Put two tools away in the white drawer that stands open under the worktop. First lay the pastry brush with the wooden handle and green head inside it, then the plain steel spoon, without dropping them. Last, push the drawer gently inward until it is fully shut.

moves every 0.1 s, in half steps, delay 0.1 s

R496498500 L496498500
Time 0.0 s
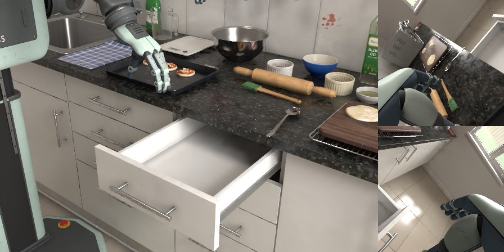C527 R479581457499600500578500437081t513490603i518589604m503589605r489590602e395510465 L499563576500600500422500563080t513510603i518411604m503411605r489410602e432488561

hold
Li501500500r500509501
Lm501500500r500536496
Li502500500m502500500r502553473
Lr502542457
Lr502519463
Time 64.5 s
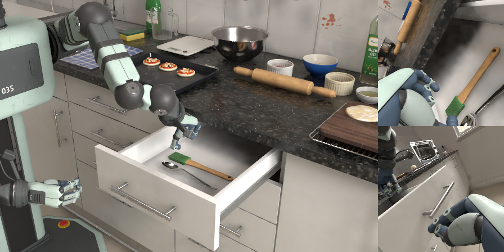C527 R431653469561521576578500437000t511542601i517537603m503542605r490542602e340607415 L498641497490598515437506422032t513491593i513430593m505463562r492466555e443563511

L504428520500502500500t501511508i500492509e494464518
L508430525498506500500t502509505i500490504
R502498504 L515436532496514500500t501507501i501492500
R503498506 L519442538496520500500t499505499
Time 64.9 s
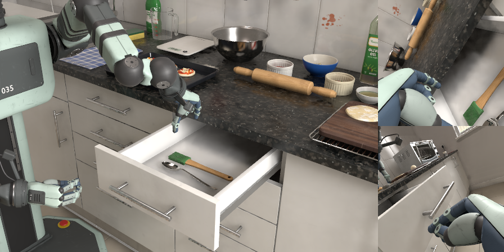C527 R431653469561521576578500437000t511542601i517537603m503542605r490542602e340607415 L499626500491599514436505424053t514505604i512416605m505463562r492466555e441553515

R505500511 L520448544494522499500
R507500513 L524454550494522497500
R511500515 L527460555494522497500
R512498517 L529468559494522499500
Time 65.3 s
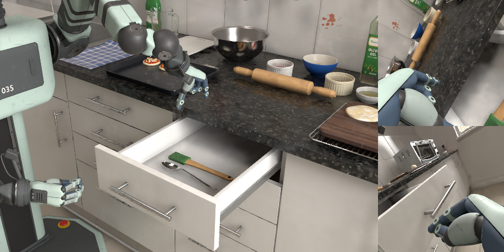C527 R432654470561521576578500437000t511542601i517537603m503542605r490542602e342608416 L504614509494599512425503434060t513510603i513411604m505463562r492466555e441540527

R512500517 L531474561494522499500
R514500519 L530478563494522497500
R514500519 L530484563494522497500
R514498521 L530488563494522499500
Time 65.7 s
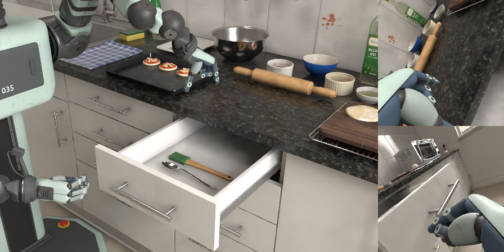C527 R435654474561521576578500437000t511542601i517537603m503542605r490542602e346609416 L511609521496600509415502448060t513510603i513411604m505463562r492466555e443531542

R514498521 L533490561494522499500
R514500519 L533492561494522497500
R514500517 L531494559494520497500
R512500517 L529496557494520497500
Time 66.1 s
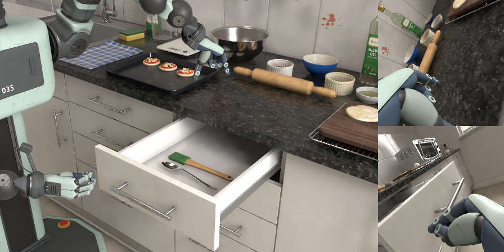C527 R439654478561521576578500437000t511542601i517537603m503542605r490542602e351611417 L518607534498600505407500462060t513510603i513411604m505463562r492466555e445527558

R513500515 L526498551496518498500
R511498515 L522500544496516500500e504502541
R509498511 L519502536496512500500
R505500511 L515502530496510498500
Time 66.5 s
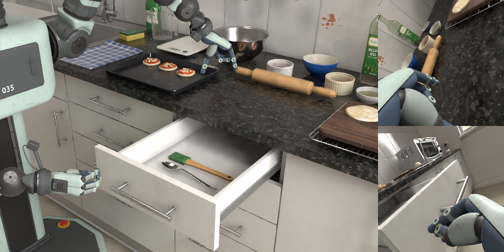C527 R442654481561521576578500437000t511542601i517537603m503542605r490542602e355613418 L524607544500600502403500475060t513510603i513411604m505463562r492466555e446527570

R503500506 L512500521498508498500
R502500504 L507500515
L501498508500502500500
hold
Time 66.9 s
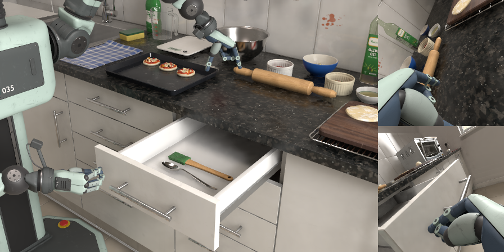C527 R443654482561521576578500437000t511542601i517537603m503542605r490542602e357614419 L527607549500600500402500480060t513510603i513411604m505463562r492466555e447527575

R498498502
L498500500
hold
R500498502
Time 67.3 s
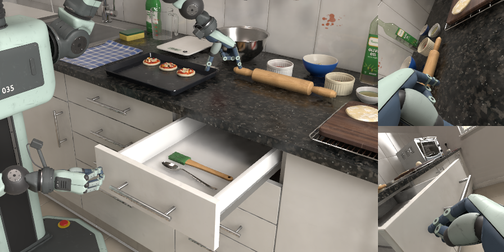C527 R443654482561521576578500437000t511542601i517537603m503542605r490542602e357614419 L527607549500600500402500481060t513510603i513411604m505463562r492466555e447527575

R502498504
R504498504
R503498506
R503498508
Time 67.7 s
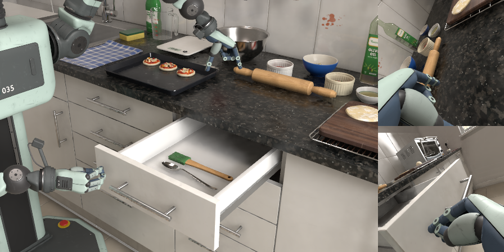C527 R444654483561521576578500437000t511542601i517537603m503542605r490542602e358614419 L527607549500600500402500481060t513510603i513411604m505463562r492466555e447527575

R505500509
R507500509
R509498511
R511498515
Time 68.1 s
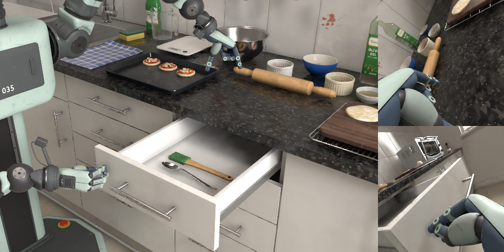C527 R445654485561521576578500437000t511542601i517537603m503542605r490542602e360615420 L527607549500600500402500481060t513510603i513411604m505463562r492466555e447527575

R512498519t507528480
R514498521
R516498524
R516498526
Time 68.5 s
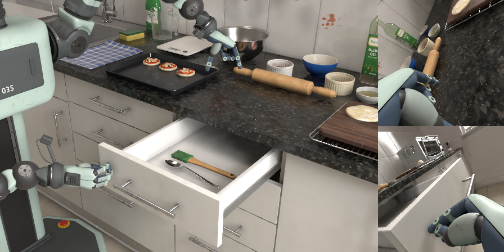C527 R448654488561521576578500437000t511542601i517536603m503542605r490542602e363616421 L527607549500600500402500481060t513510603i513411604m505463562r492466555e447527575

R516498526
R518498526
R518498526
R518498526
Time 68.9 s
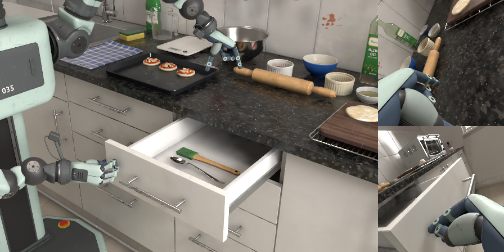C527 R452654492561521576578500437000t511542601i517536603m503542605r490542602e368618423 L527607549500600500402500481060t513510603i513411604m505463562r492466555e447527575

R516498526
R516500528
R518500528
R517500530e521514516 L498498502
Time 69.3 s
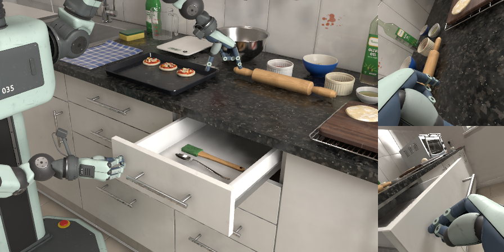C527 R455654497562521576578500437000t511542601i517536603m503542605r490542602e372619426 L527607549500600500402500481060t513510603i513411604m505463562r492466555e447527575

R519500530
R519500530
R517498530
R520498528
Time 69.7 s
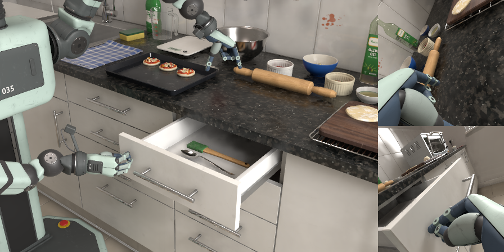C527 R459654502562521576578500437000t511542601i517536603m503542605r490542602e377622430 L527607549500600500402500481060t513510603i513411604m505463562r492466555e447528575

R520498528
R519498530
R520498528
R518498528
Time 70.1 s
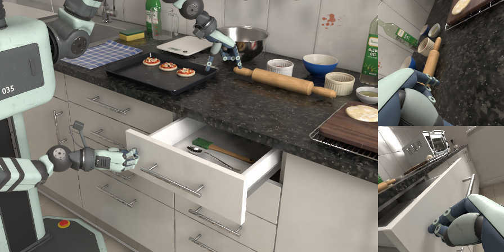C527 R463654507561521576578500437000t511542601i517536603m503542605r490542602e382623433 L527607549500600500402500481060t513510603i513411604m505463562r492466555e447528575

R518496528
R518496528
R520498528
R520498528
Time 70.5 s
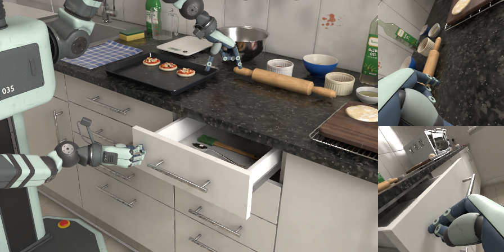C527 R467654512562521576578500437000t511542601i517536603m503542605r490542602e386624437 L527607549500600500402500481060t513510603i513411604m505463562r492466555e447528575

R520498526
R520498526
R520498526
R520498526
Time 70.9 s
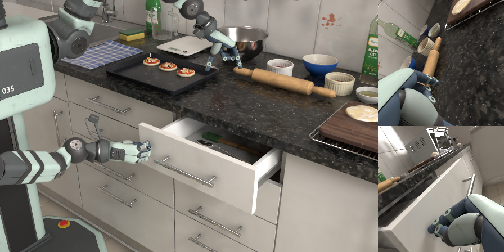C527 R472654517561521576578500437000t511542601i517536603m503542605r490542602e390625442 L527607549500600500402500481060t513510603i513411604m505463562r492466555e447528575

R520498528e514510523
R520498528
R518498528
R518496526
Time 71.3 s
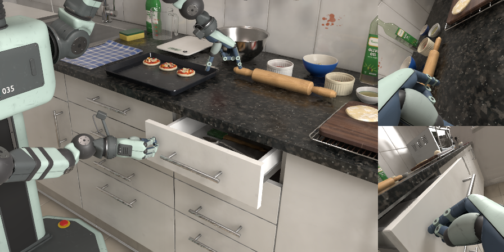C527 R476654523561521576578500437000t511542601i517536603m503542605r490542602e393626446 L527607549500600500402500481060t513510603i513411604m505463562r492466555e447528575

R518496528
R520498528
R520498528
R518498528
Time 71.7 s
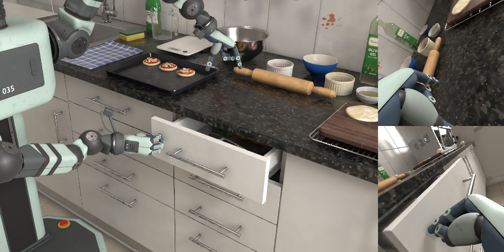C527 R480654528561521576578500437000t511542601i517536603m503542605r490542602e397627451 L527607549500600500402500481060t513510603i513411604m505463562r492466555e447528575

R516500526
R518500526
R516498526
R516498524
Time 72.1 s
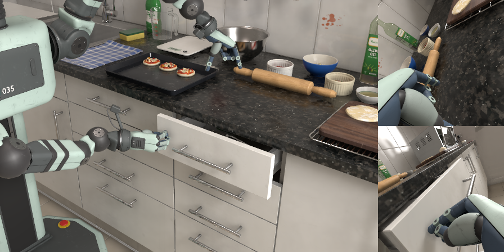C527 R484654533561521576578500437000t511542601i517536603m503542605r490542602e399627456 L527607549500600500402500481060t513510603i513411604m505463562r492466555e447528575

R514498521
R514498521
R512498519
R510498517
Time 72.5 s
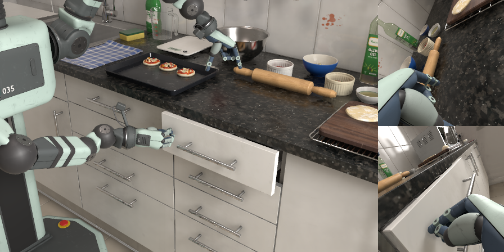C527 R487654537561521576578500437000t511542601i517536603m503542605r490542602e401628461 L527607549500600500402500481060t513510603i513411604m505463562r492466555e447528575

R509498515
R507498513
R507498513
hold
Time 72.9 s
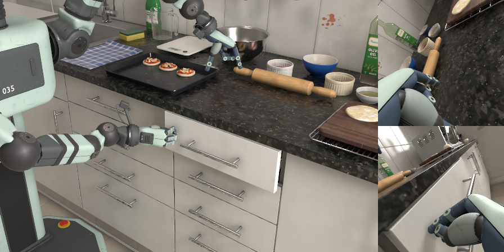C527 R489654539561521576578500437000t511542601i517536603m503542605r490542602e403628464 L527607549500600500402500481060t513510603i513411604m505463562r492466555e447528575

R501498506
hold
R500496504
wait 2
R500498504
R501498506
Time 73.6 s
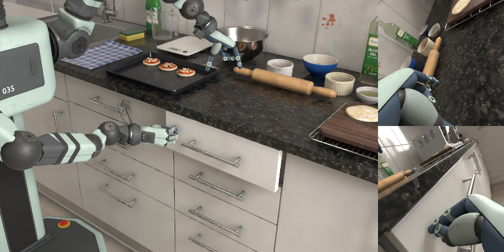C527 R490654540561521576578500437000t511542601i517536603m503542605r490542602e403628465 L527607549500600500402500481060t513510603i513411604m505463562r492466555e447528575

R503498508
R505496509
R505496511
R505498511
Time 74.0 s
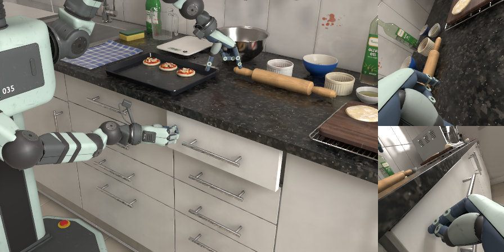C527 R491654541561521576578500437000t511542601i517536603m503542605r490542602e404628466 L527607549500600500402500481060t513510603i513411604m505463562r492466555e447528575

R507498511e499508516
R507498511
R505498511
R505498511
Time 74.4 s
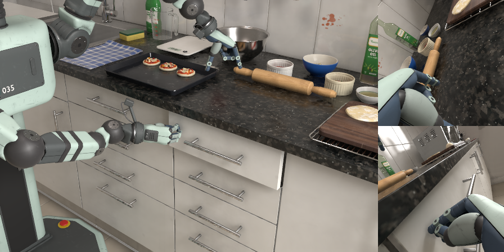C527 R492653543561521576578500437000t511542601i517536603m503542605r490542602e404629469 L527607549500600500402500481060t513510603i513411604m505463562r492466555e447527575

R505498511
R505498511
R503498510
R503498508
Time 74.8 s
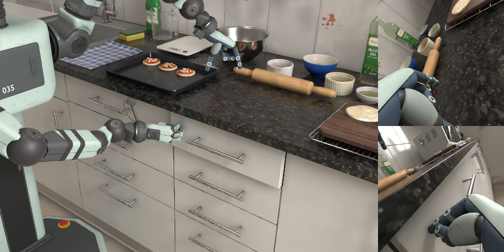C527 R494654544561521576578500437000t511542601i517536603m503542605r490542602e404629471 L527607549500600500402500481060t513510603i513411604m505463562r492466555e447527575

R503498506
R501498506
R500498504
R500498502
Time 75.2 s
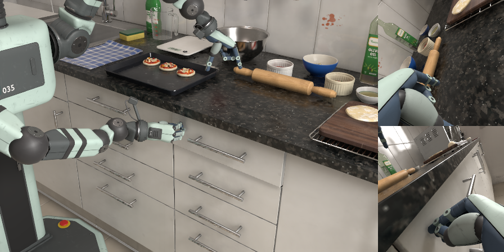C527 R495653546561521576578500437000t511542601i517536603m503542605r490542602e405629472 L527607549500600500402500481060t513510603i513411604m505463562r492466555e447527575

R500498502
R500498504
R500498504
R500498502
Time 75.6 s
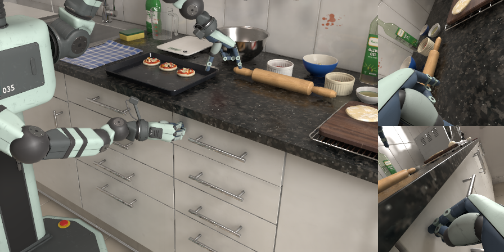C527 R495653547561521576578500437000t511542601i517536603m503542605r490542602e405629473 L527607549500600500402500481060t513510603i513411604m505463562r492466555e447527575

R500498500
R502500502
hold
R500498504
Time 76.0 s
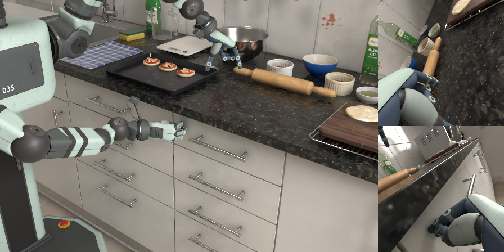C527 R496654547561521576578500437000t511542601i517536603m503542605r490542602e405629474 L527607549500600500402500481060t513510603i513411604m505463562r492466555e447527575

R500498504
R502498504
R501498506
hold
R498498500
R498498502
hold
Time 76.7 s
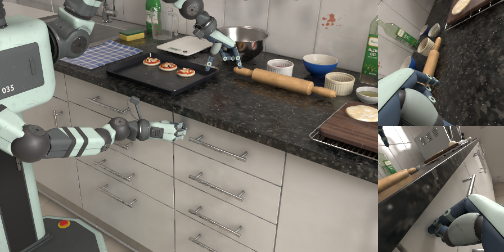C527 R496654547561521576578500437000t511542601i517536603m503542605r490542602e405629474 L527607549500600500402500481060t513510603i513411604m505463562r492466555e447527575

hold
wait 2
R496498502t507528481
R492498497t506521487i499491495m501495497r499505501
R487498489t502491503i501516504m499517503r498522504
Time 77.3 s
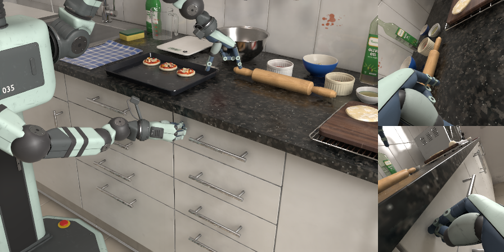C527 R496654547561521576578500437000t511542601i517536603m503542605r490542602e405629474 L527607549500600500402500481060t513510603i513411604m505463562r492466555e447527575

R480498474t501460505i503543504m499536503r499541501
R471498465t502449503i503548501m499539502r500540498
R462498456t502457499i499535497m501526499r502525496
R458496452i498516496m501516497
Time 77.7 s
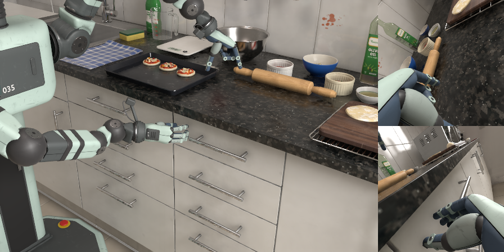C527 R492654543561521576578500437050t511511607i520573608m502574609r488580605e404628468 L527607549500600500402500481060t513510603i513411604m505463562r492466555e447527575

R456498450r501503499
R455498448e473498443
R455498446
R453502445
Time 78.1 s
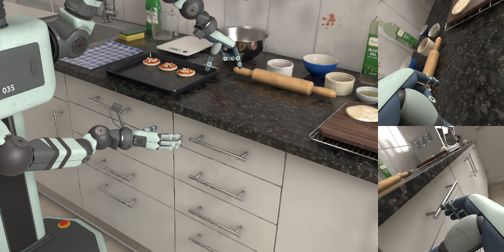C527 R483653532561522576578500437081t512490603i518589604m503589606r490590602e399627456 L527607549500600500402500481060t513510603i513411604m505463562r492466555e447527575

R455502446
R457500448
R460500454
R463500461e467498465
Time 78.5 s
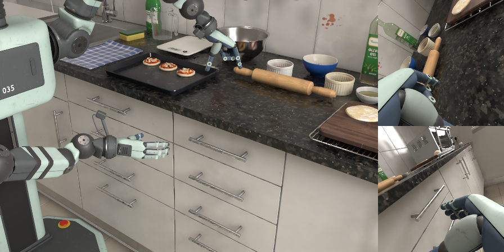C527 R474654520561521576578500437081t513490603i518589604m503590606r490590602e393625445 L527607549500600500402500481060t513510603i513411604m505463562r492466555e447527575

R471500467
R476500472
R484500478
R487498487
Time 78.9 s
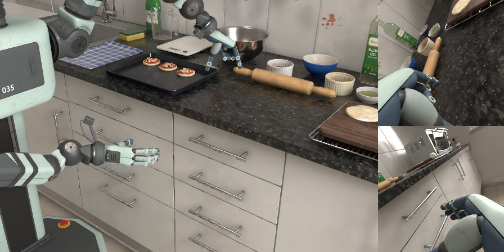C527 R468654513561522576578500437081t513490603i518589604m503590606r490590602e387624438 L527607549500600500402500481060t513510603i513411604m505463562r492466555e447527575

R493498493
hold
hold
hold
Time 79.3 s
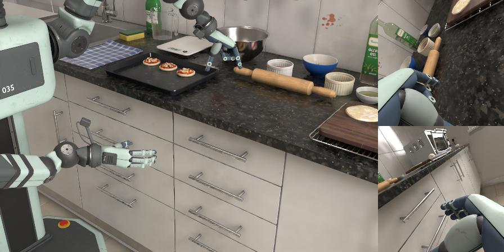C527 R467654511561521576578500437081t513490603i518589604m503590606r490590602e386624437 L527607549500600500402500481060t513510603i513411604m505463562r492466555e447527575

hold
hold
hold
hold
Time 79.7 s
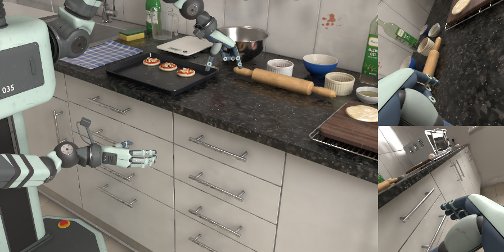C527 R467654511561521576578500437081t513490603i518589604m503590606r490590602e386624437 L527607549500600500402500481060t513510603i513411604m505463562r492466555e447527575

hold
hold
hold
hold
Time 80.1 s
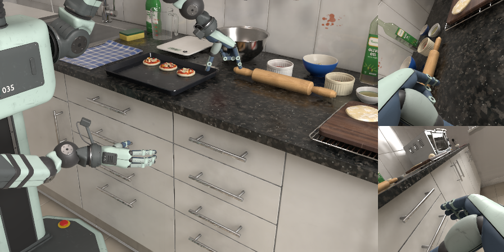C527 R467654511561521576578500437081t513490603i518589604m503590606r490590602e386624437 L527607549500600500402500481060t513510603i513411604m505463562r492466555e447527575

done
